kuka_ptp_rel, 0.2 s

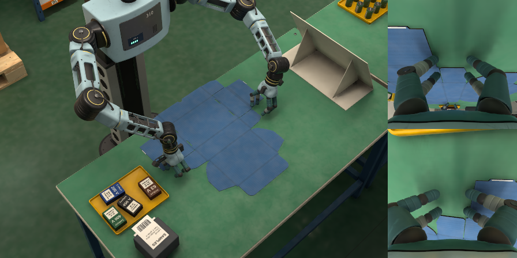R joints 84 34 -120 87 76 -52 -119, 515 -178 801, 18 0 -98, -98 0 -18, 38, tips 19 -27 111, 19 28 112, -19 28 112, -19 -27 111. L joints 57 53 -75 71 -84 68 11, 514 300 822, 0 -35 -94, 100 0 0, 49, tips 19 33 131, 19 -32 131, -19 -32 131, -19 33 131. Torso joints 734. Base. Camera 1392 -814 2500, -46 39 -80, 65 76 -1

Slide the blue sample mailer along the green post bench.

R: PTP_REL {A1 -0.19, A2 -0.29, A3 0.09, A4 -0.63, A5 0.35, A6 0.02, A7 -0.44}
R: GRIP(39.6)
R: SET_index({index_x 0.0, index_y 0.5, index_z -0.9})
L: PTP_REL {A1 0.06, A2 -0.47, A3 0.00, A4 -0.80, A5 0.07, A6 0.15, A7 -0.32}
L: GRIP(49.9)
SET_base({forward -26.7, left 2.3, turn_left 0.03})
